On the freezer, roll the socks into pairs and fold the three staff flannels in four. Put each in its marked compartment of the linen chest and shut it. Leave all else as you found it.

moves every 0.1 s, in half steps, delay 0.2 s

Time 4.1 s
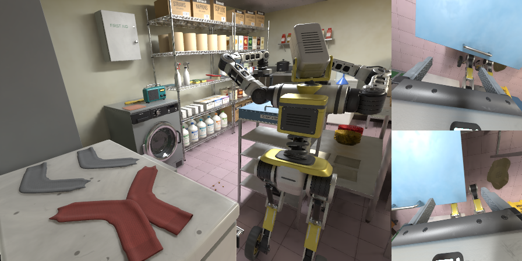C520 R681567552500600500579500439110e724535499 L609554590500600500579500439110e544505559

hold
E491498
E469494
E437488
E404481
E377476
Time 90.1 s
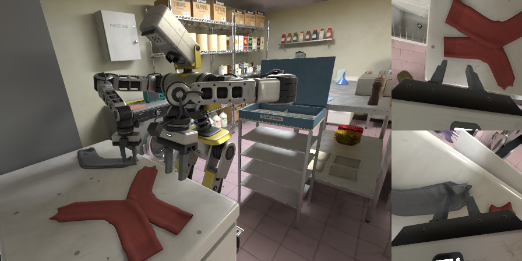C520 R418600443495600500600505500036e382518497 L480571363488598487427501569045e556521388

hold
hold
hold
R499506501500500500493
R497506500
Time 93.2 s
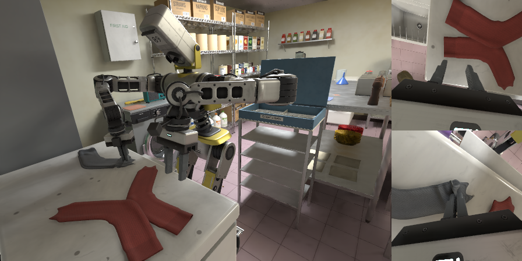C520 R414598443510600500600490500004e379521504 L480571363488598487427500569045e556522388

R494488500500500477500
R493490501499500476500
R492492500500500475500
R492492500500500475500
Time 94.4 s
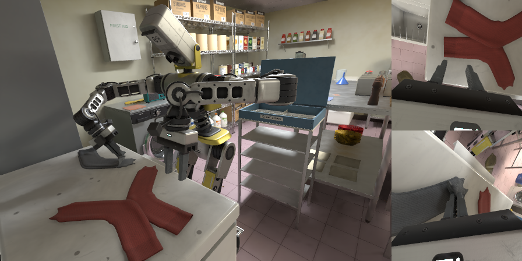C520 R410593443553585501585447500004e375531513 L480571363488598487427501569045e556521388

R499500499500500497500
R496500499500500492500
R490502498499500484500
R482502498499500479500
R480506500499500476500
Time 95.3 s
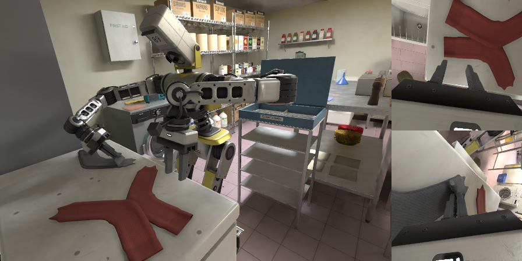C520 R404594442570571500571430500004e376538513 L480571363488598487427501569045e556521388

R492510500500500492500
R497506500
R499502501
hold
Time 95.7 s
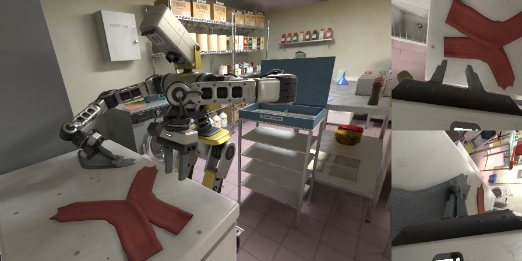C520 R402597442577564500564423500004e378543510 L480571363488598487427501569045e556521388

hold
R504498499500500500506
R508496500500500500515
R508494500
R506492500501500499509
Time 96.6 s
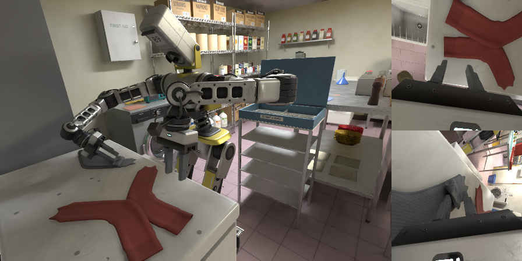C520 R403595443577564500564423500028e377542511 L480571363488598487427501569045e556521388

R486484500
R482482501
R476480501
R475482500
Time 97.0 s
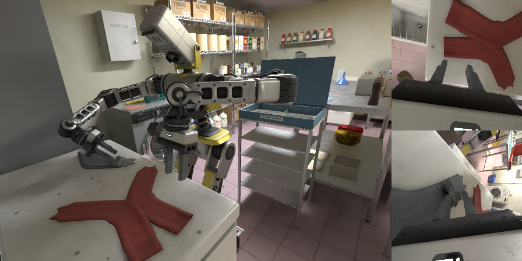C520 R402592442577564500564423500028e377541510 L480571363488598487427501569045e556521388

R483490500
hold
R499500501
hold
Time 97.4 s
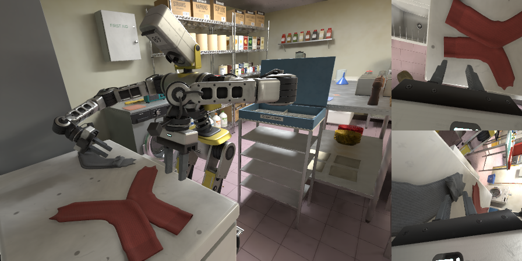C520 R397588442577564500564423500028e377539510 L480571363488598487427501569045e556521388

R500500500
R501500499499498504500
R503498500494494508505
R508494503491486514500
R511492503488478520500
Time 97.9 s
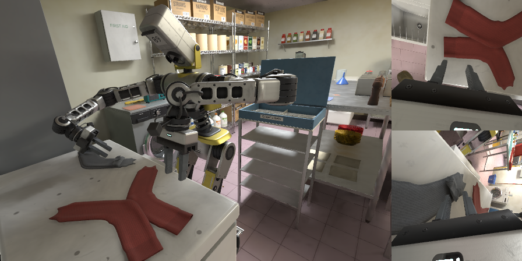C520 R397588442576565500565424501028e377539510 L480571363488598487427501569045e556521388

R514492500485476522500
R514494500484476521500
R513494502484476521500e497476503
R511496503487476521500e499474501
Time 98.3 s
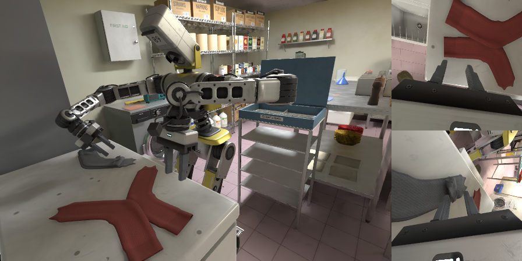C520 R400587443565576505574436519033e376535510 L480571363488598487427501569045e556521388

R511496500487478521500
R514498500485476522500
R513496499485476522500
R513496499485476522505
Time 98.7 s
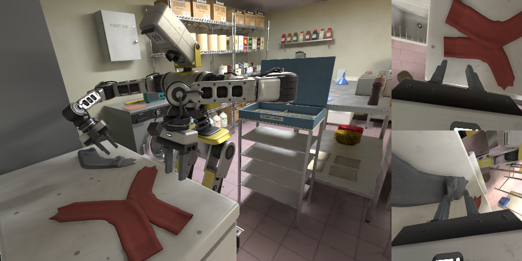C520 R402586443551586506578451539033e376530511 L480571363488598487427501569045e556520388

R513498499485476522500
R513500499486476520500
R511500500486478520500
R511500500487478521500
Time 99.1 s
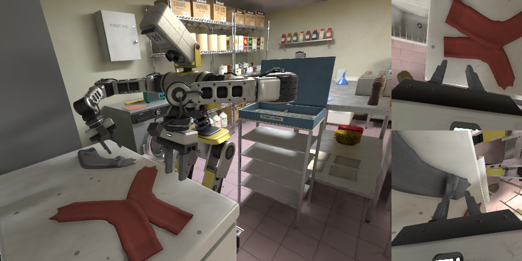C520 R405586443534594504576470557038e376526511 L480571363488598487427501569045e556521388

R511500500491476522500
R514500500495474524503
R514502500500474523500
R514502500502474523495
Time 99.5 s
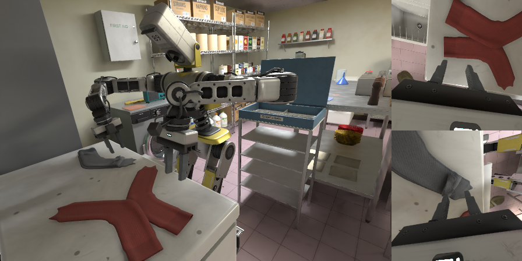C520 R408586443516599501566488574041e376523510 L480571363488598487427501569045e556521388

R513504502502474523500e518478466
R514506503502474523500
R516506502504474524500
R514506500504474524500
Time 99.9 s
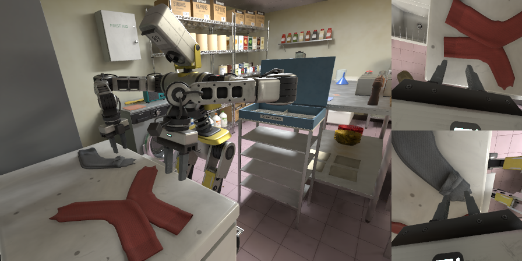C520 R411587443500600504554496584036e378520505 L480571363488598487427501569045e556521388

R514508500502474523500
R513510499502472523500
R513510499502472523500
R513512499504474524500
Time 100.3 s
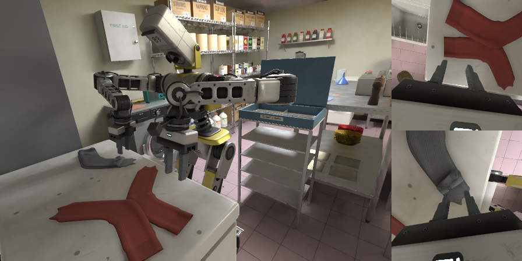C520 R414588443482598505536502593036e382516498 L480571363488598487427501569045e556522388

R510514499504474524500
R510516499502474523500
R510526499505476523500
R510534499507478521500
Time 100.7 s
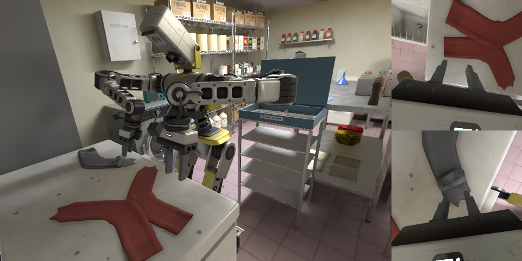C520 R416591443464593502516504599036e387515491 L480571363488598487427501569045e556522388

R507534499507484516500
R503528500504490510500
R500516500
hold
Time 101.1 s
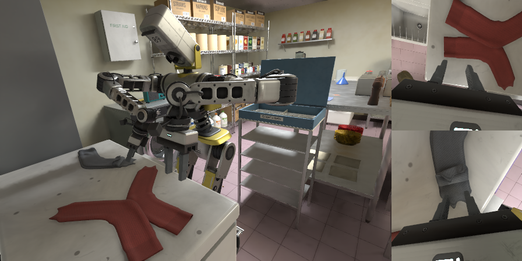C520 R418598443450587500500501600036e394518482 L480571363488598487427501569045e556522388

R500500500500500500500
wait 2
R500502500
R500506500
R500506500
R500506500
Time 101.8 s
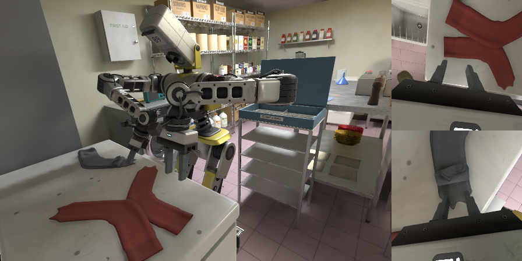C520 R418599443450587499500501600036e394518482 L480571363488598487427501569045e556522388

R500506500
R500506500
R500508500
hold
R500506500
hold
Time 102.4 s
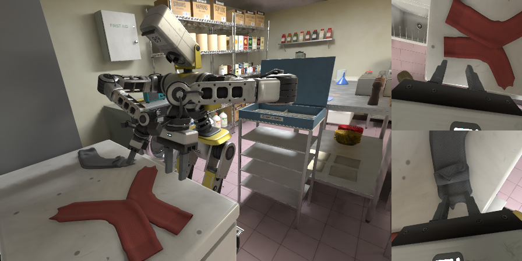C520 R418600442450586499500501600036e394519481 L480571363488598487427501569045e556522388

hold
hold
hold
R500506500500500500493
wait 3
R500506500500500497497
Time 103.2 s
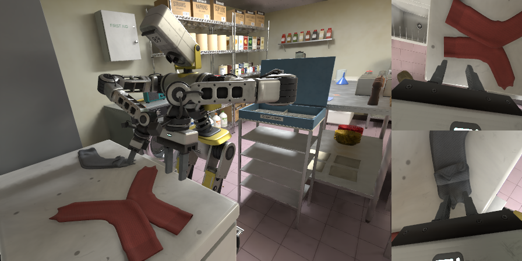C520 R418600442449586500500501600029e395519481 L480571363488598487427501569045e556522388

hold
hold
hold
R500506500500500500494
hold
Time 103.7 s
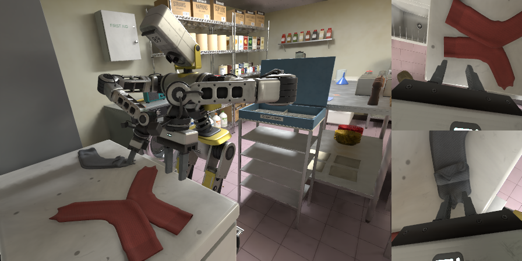C520 R418600442450587499500501600027e394519481 L480571363488598487427501569045e556522388

hold
hold
R501504501501500499496
hold
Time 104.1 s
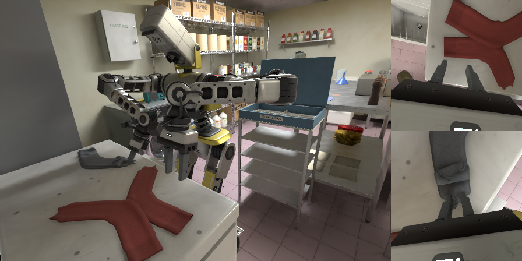C520 R418600442450586499500501600021e395519481 L480571363488598487427501569045e556522388

R500506500
hold
R500506500500500500495
hold
hold
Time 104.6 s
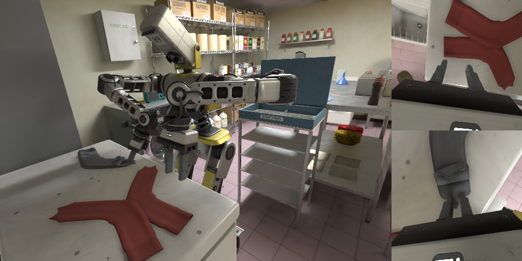C520 R418600442450586500500500600013e395519481 L480571363488598487427501569045e556522388

hold
R499506501500500497496
hold
R499506501500500500500
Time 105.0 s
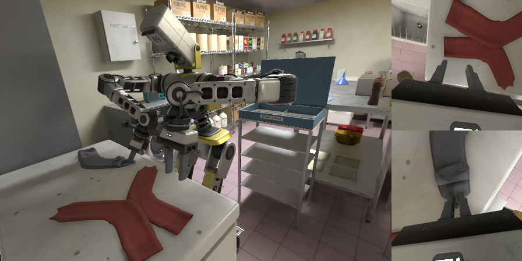C520 R418600442449586500500501600008e395519481 L480571363488598487427501569045e556522388

hold
R499504501500500500497
hold
R500506500
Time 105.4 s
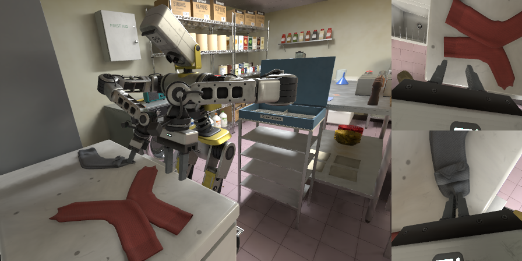C520 R418600442450586499500501600004e395519481 L480571363488598487427500569045e556522388

hold
hold
R499506501501500499490
hold
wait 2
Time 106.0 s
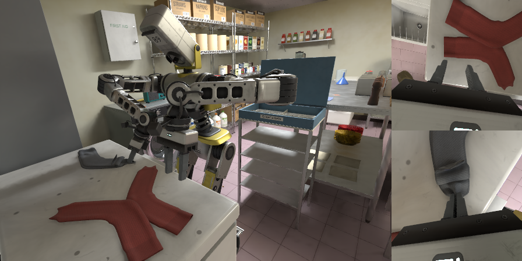C520 R418600442450586499500501600004e395519481 L480571363488598487427501569045e556522388

hold
hold
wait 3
R500500500500500494500
R499500501500500489500
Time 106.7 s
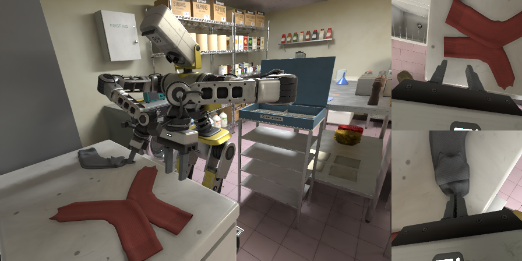C520 R418600442450587499500501600004e394519481 L480571363488598487427501569045e556522388

R496494501500500480500
R497488503500500472500
R496486501501500469500
R496486501502498467500
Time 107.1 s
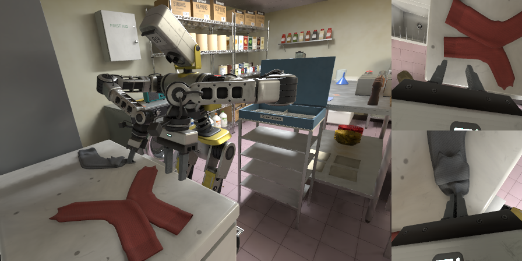C520 R418599442457590500500501600004e391519485 L480571363488598487427500569045e556522388

R496486501501500466500
R496486501499500467500
R494490500501500469500
R494492500502500468500
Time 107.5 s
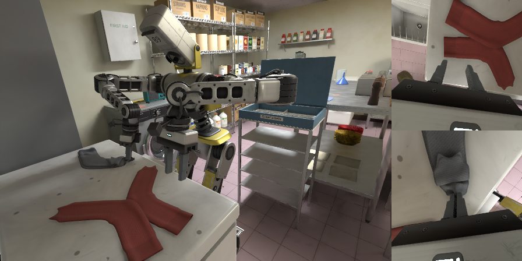C520 R417596443480598500500500600004e383519495 L480571363488598487427500569045e556522388

R493496501501500466500
R492498500499500467500
R492498500501500469500
R490498498501500469500
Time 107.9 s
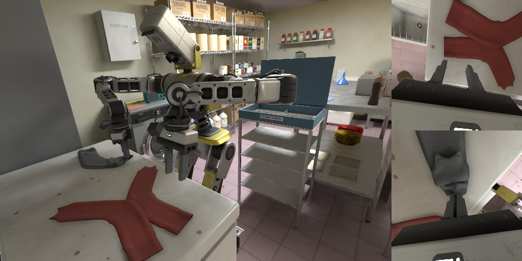C520 R416594443505600500500500600004e378523504 L480571363488598487427500569045e556522388

R489500500501500466500
R487498498499500467500
R486498500499500467500
R487498501501500469500
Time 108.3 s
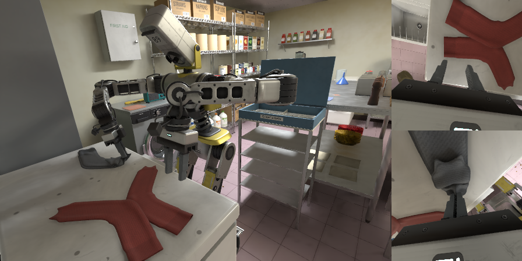C520 R413594443529596500500500600004e376529511 L480571363488598487427500569045e556522388

R487496501502500467500
R486494500501500466500
R484496501499500467500
R486498500501500469500
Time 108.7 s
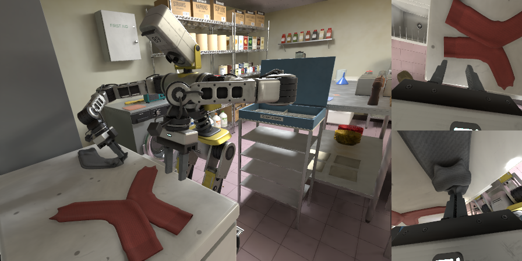C520 R411593443551586500500500600004e375535514 L480571363488598487427501569045e556522388

R487500501501500469500
R487502501500498469500
R484504501499500467500
R486508500501500466500
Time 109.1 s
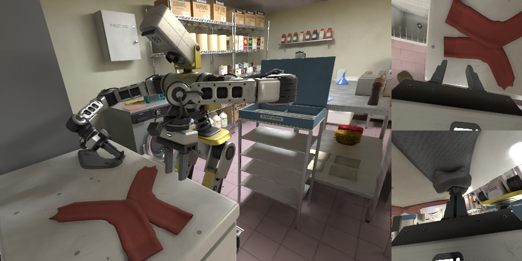C520 R407592443570571500500500600004e376541514 L480571363488598487427501569045e556522388

R483510500502500468500
R483512500502500470500
R486510500500500477500
R492506500500500486500
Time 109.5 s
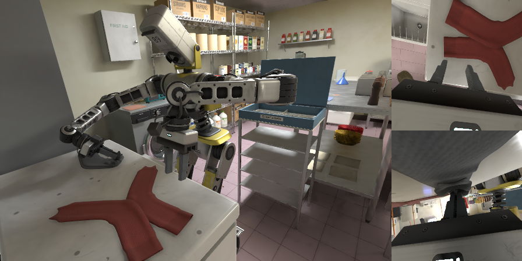C520 R404594443586551500500500600004e379548510 L480571363488598487427501569045e556522388

hold
hold
hold
R500500500500500500500
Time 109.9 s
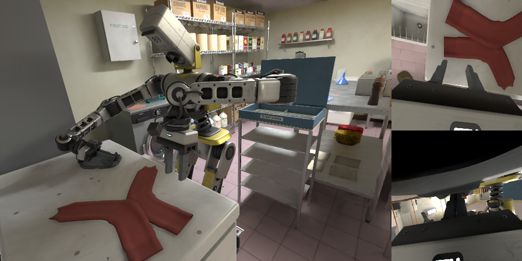C520 R402595443591541500500500600004e382552505 L480571363488598487427501569045e556522388

R500500500500500500514
R500500500500500500507
hold
R499500499
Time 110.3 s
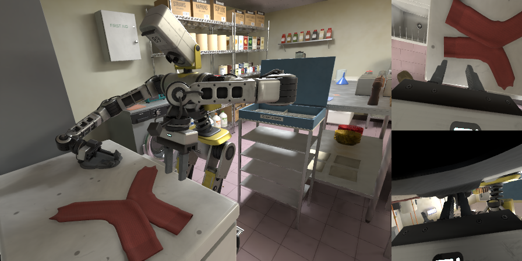C520 R402595443591541500500500600018e382552506 L480571363488598487427501569045e556522388

R499500499500500500511
hold
R499500501
hold
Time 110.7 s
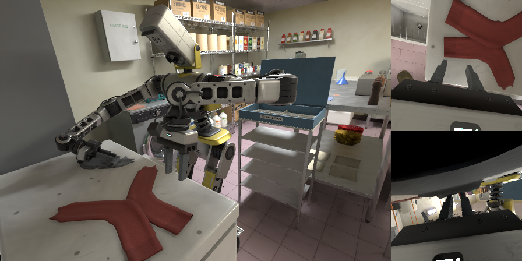C520 R402595443591541500500500600022e382552505 L480571363488598487427501569045e556522388

R499500501500500500511
R499500499
R496500499500500500505
R496498499
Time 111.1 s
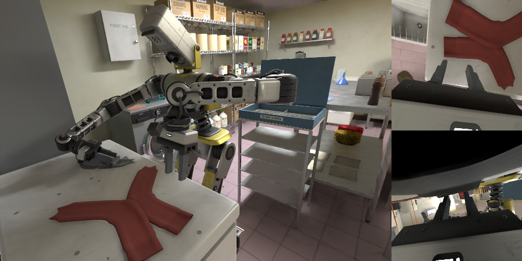C520 R401595443591541500500500600033e382552505 L480571363488598487427501569045e556522388

R494494500
R489486500
R480478500
R477472500
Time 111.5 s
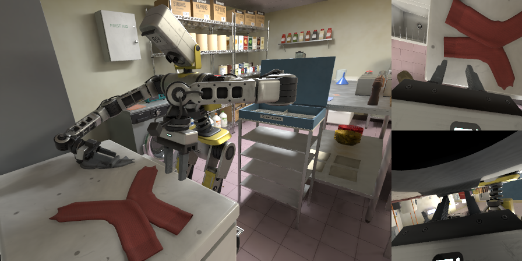C520 R400594443591541500500500600038e382552505 L480571363488598487427501569045e556522388

R476470498500500500505
R486480500
hold
R499500501
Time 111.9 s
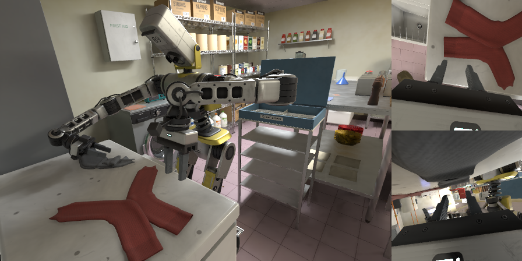C520 R395588443591541500500500600043e382549503 L480571363488598487427501569045e556522388

hold
hold
hold
R501498499503502503503
R504496499507506507500
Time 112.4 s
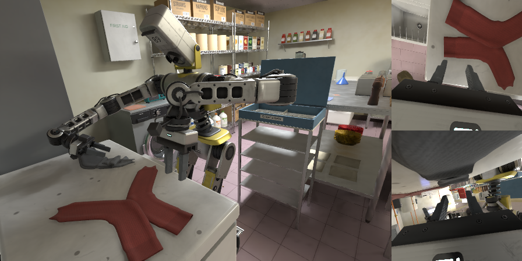C520 R395588443591541500500500600043e382548503 L480571363488598487427501569045e556522388

R506494497513512513500
R507494499518518519503e477472539
R508494500519520523500
R508492500519520523504
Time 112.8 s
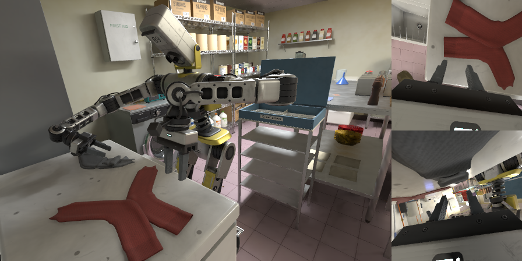C520 R396587443588547497507493600049e380547506 L480571363488598487427501569045e556522388

R510494499521520522500
R510496499521520522503
R511496500521520522500
R510496502519520520504
